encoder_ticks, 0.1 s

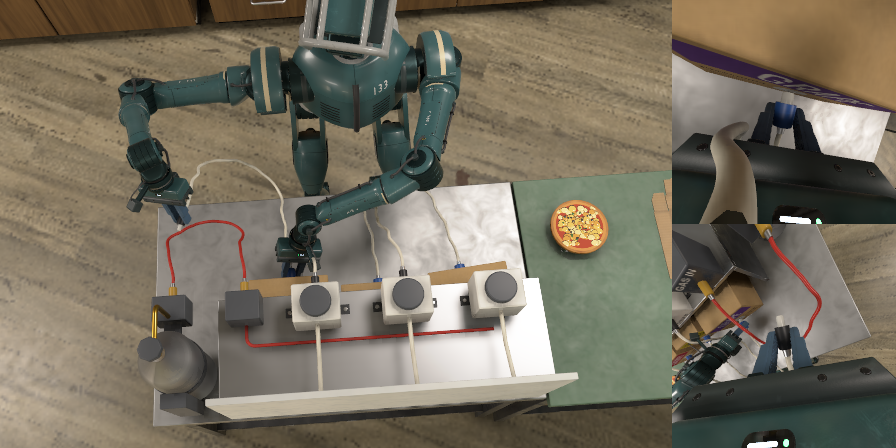R joints 64 90 -30 106 -77 99 -139, 384 -445 274, 36 16 -92, -32 -90 -28, 18. L joints 99 -15 -112 71 83 -50 96, 483 -209 47, 37 -31 -88, -2 -95 33, 26. Torso joints 315. Base. Camera 1005 -98 1804, -35 1 -94, 10 100 -2
2776,3077,1705,3252,1168,3176,469,18,3170,1881,771,2854,2989,1476,3138,26,315,0,0,2048

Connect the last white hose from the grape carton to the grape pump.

2776,3077,1705,3252,1168,3177,470,0,3167,1879,771,2848,2991,1476,3132,1,315,0,0,2048
